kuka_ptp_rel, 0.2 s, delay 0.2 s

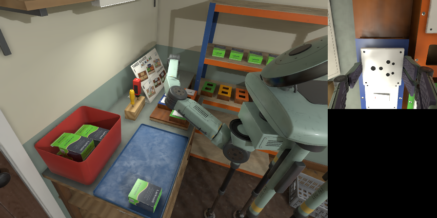R joints 31 107 90 64 75 96 13, 501 -568 98, 0 -1 -100, -94 33 0, 74. Torso joints 620. Base. Camera 588 548 788, -3 -80 -60, -100 -1 6

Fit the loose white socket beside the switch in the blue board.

PTP_REL {A1 -0.27, A2 -0.37, A3 0.18, A4 0.56, A5 0.20, A6 -0.46, A7 -0.20}
GRIP(64.6)
